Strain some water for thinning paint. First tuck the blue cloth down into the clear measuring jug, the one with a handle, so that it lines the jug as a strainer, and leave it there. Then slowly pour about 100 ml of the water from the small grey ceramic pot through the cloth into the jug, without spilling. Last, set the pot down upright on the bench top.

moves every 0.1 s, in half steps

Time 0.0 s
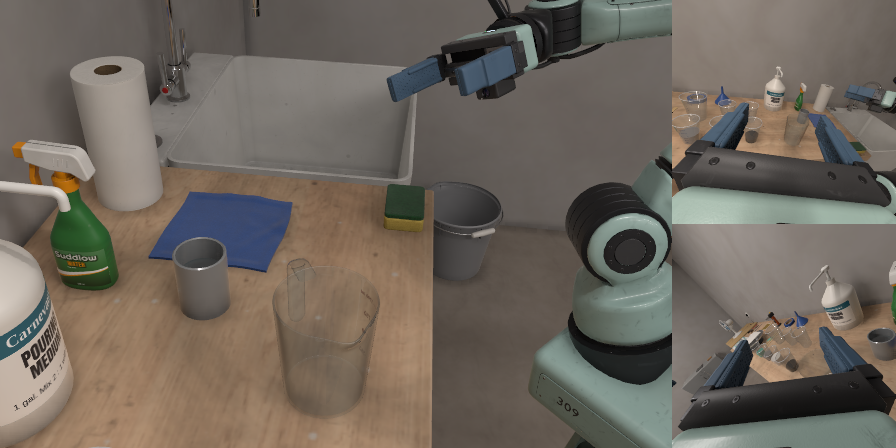C536 R525573414425507434442541570094e640560433 L574567331406507533533499594094e702578317

hold
R496504506501502497500
R487512513503504495493
R470530531509508489500
R451550550513510481489
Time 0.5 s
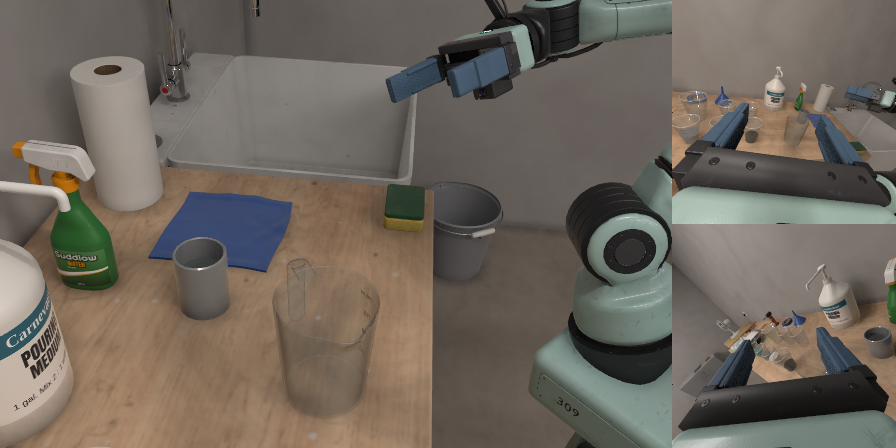C536 R523574416424509436444541572087e639559433 L574567331406507533533499594094e702578317

R434568568518514473500
R422580583521518468494
R416586589524522465500
R413590594526522464494
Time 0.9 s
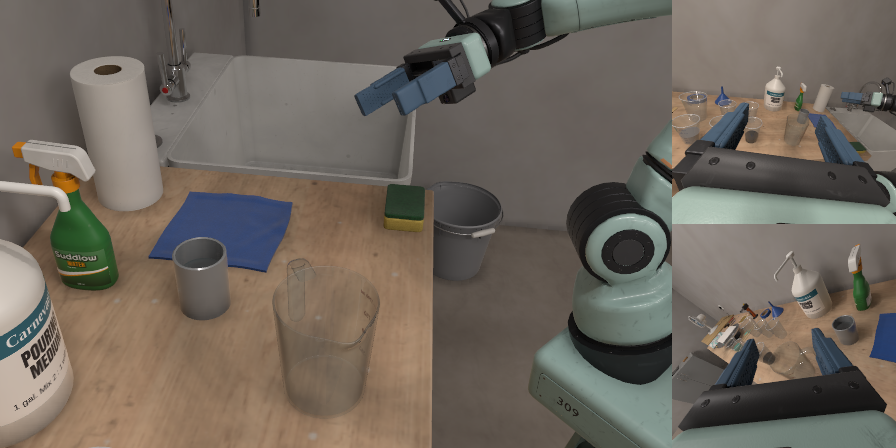C536 R512586428422528444457541581075e625552433 L574567331406507533533499594094e702578317

R413590594526522464500
R414590596526522464494
R416590596524522465500
R416590596524524465494
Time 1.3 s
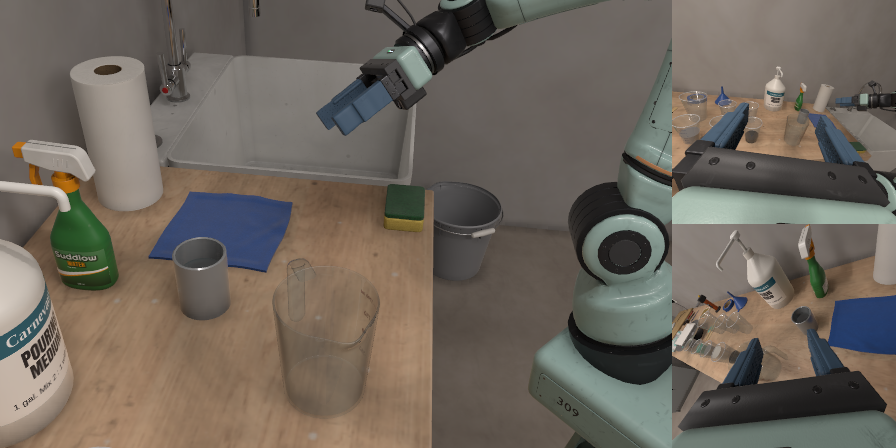C536 R500598440424548457472536589063e606546434 L574567331406507533533499594094e702578317

R418590595524522465500
R418588595524522465494
R420586594525522466500
R420586594523522467495
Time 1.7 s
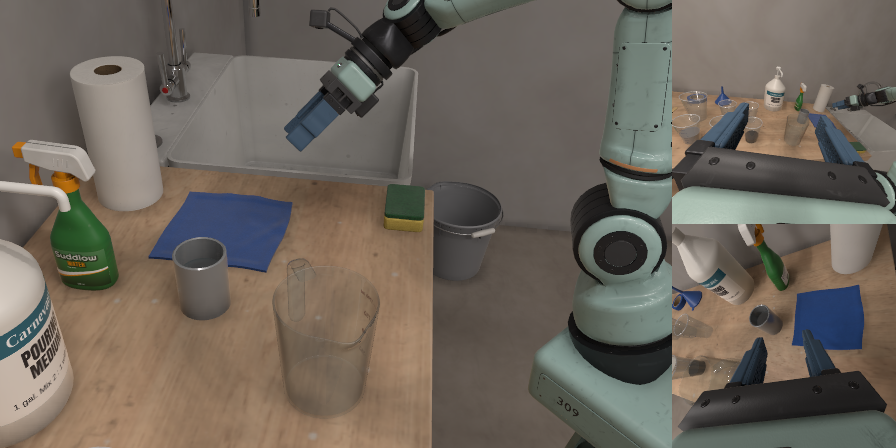C536 R487612455431567473489528595051e585546436 L574567331406507533533499594094e702578317

R423584591523520469500
R423584591521518470496
R424582589520518472500
R424580589520518472496
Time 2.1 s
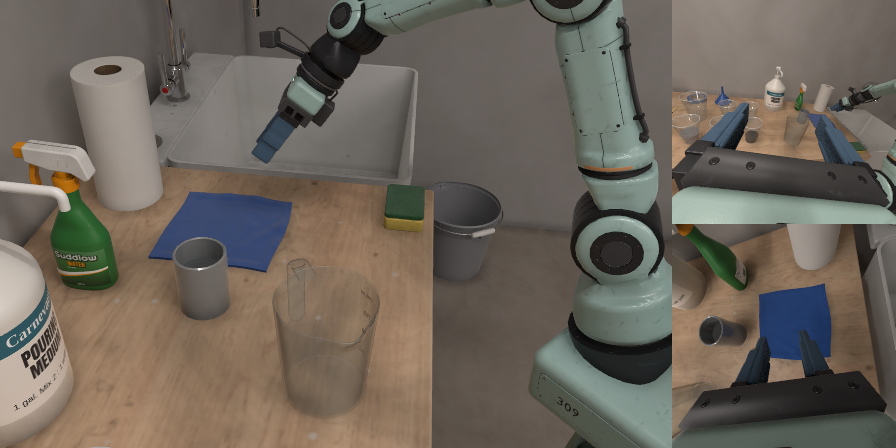C536 R474625470442580489503516599042e565551441 L574567331406507533533499594094e702578317

R427578584519518475500
R430574580519516475500
R443564568515512480500
R456548551512510485500
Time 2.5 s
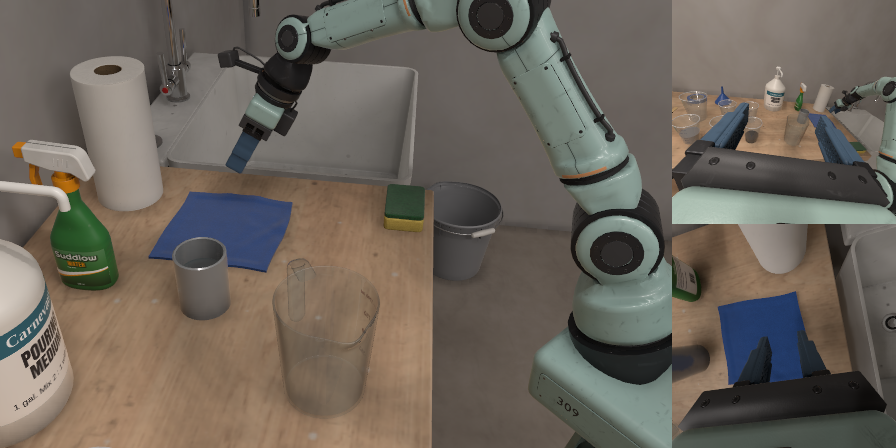C536 R461639484455589503515504599038e548562446 L574567331406507533533499594094e702578317

R473528532508506491500
R486512515505504496503
R494504506
R498500501500500500495
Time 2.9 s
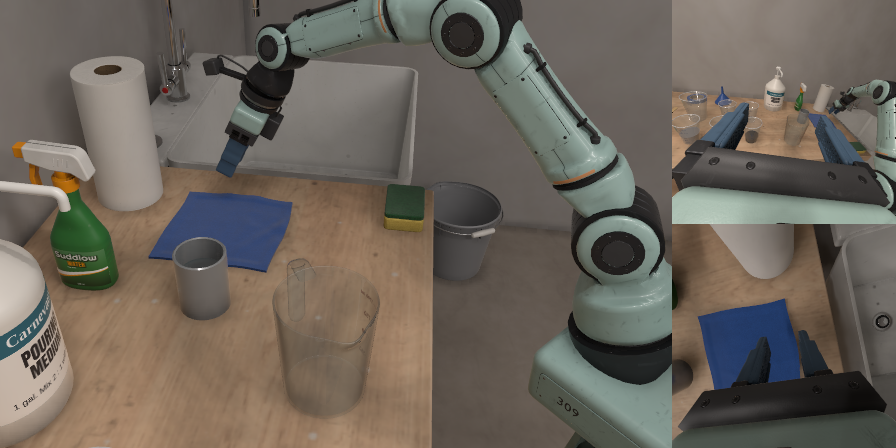C536 R458643488458591507517500598041e543566447 L574567331406507533533499594094e702578317

R500500500500500500500
R500500500
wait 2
R500512500
R501526502
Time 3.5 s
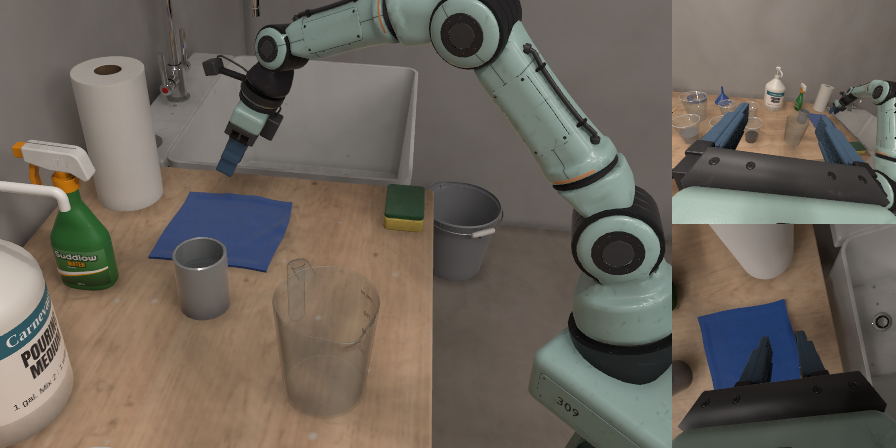C536 R458643488458591507517500598036e543566447 L574567331406507533533499594094e702578317

R503548503500498500500
R504564505
R504568505
R504564505500498500500
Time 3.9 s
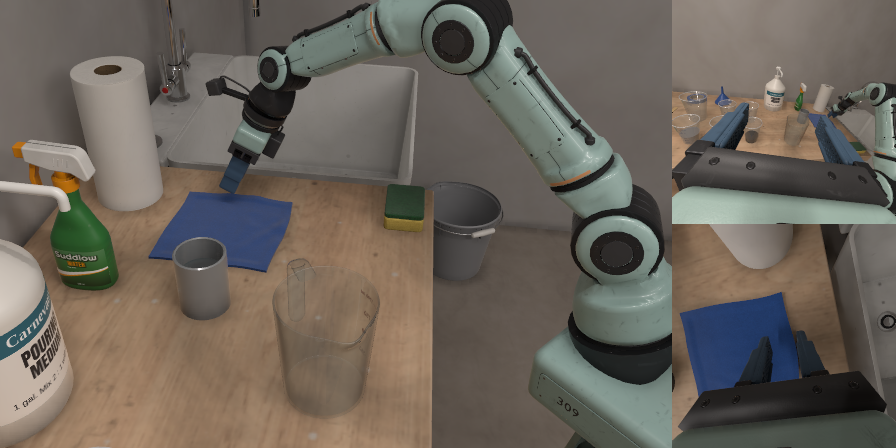C536 R458652489458591507517500599036e541569448 L574567331406507533533499594094e702578317

R501552504
R501542502
R500532500
R501526502
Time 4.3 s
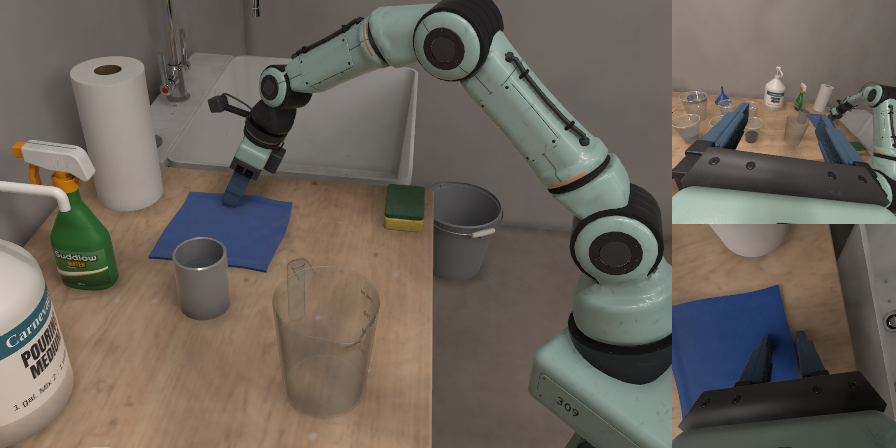C536 R458659489458591507516500599036e539571450 L574567331406507533533499594094e702578317

R501516502
hold
hold
R501514502499500498493
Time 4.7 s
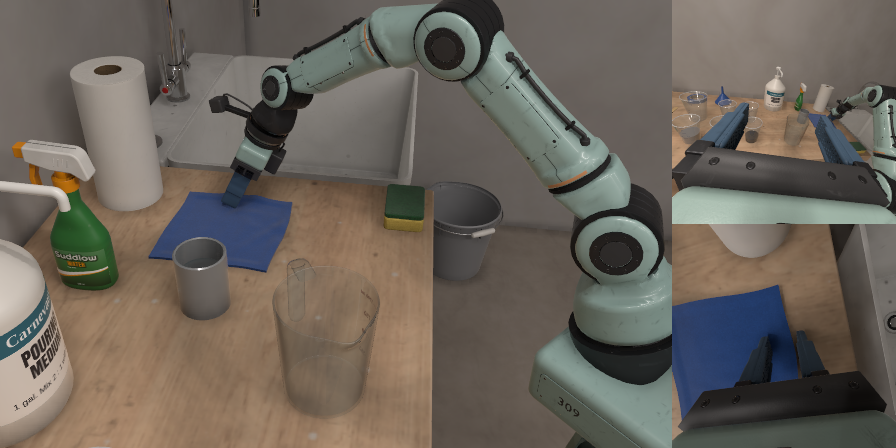C536 R458659489457590506516501599032e539572450 L574567330406507533533499594094e702578317

R501512504501500497486
R502510506
R503508508501500497490
R503508508501500497490
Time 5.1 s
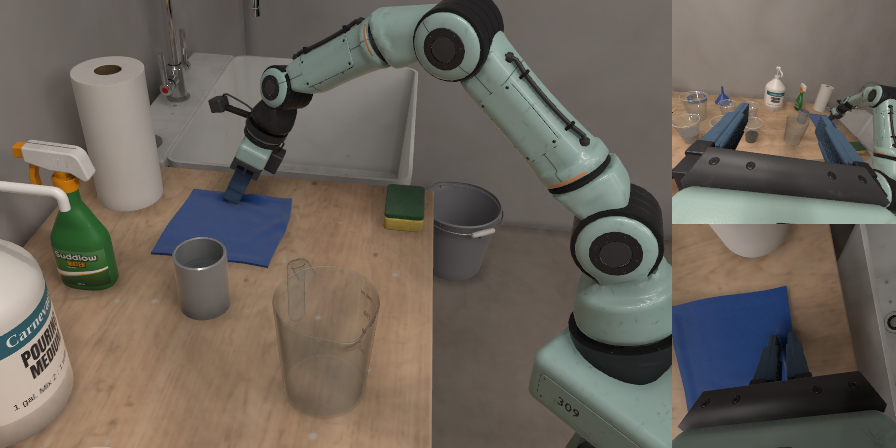C536 R458659490458590506516501599013e539572450 L574567330406507533533499594094e702578317

R503508508501500497493
R503508508502500499494
hold
R503510508
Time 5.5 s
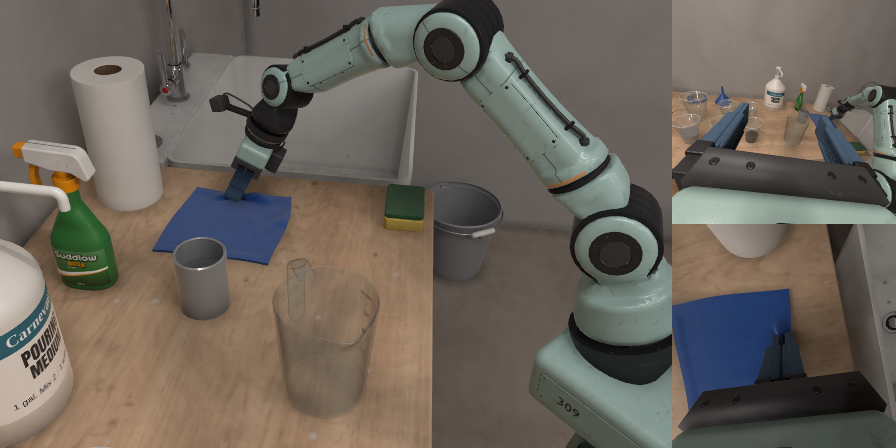C536 R459659490458590507516500599006e539572450 L574567330406507533533499594094e702578317

hold
hold
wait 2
R501498504
R503484503499498498500
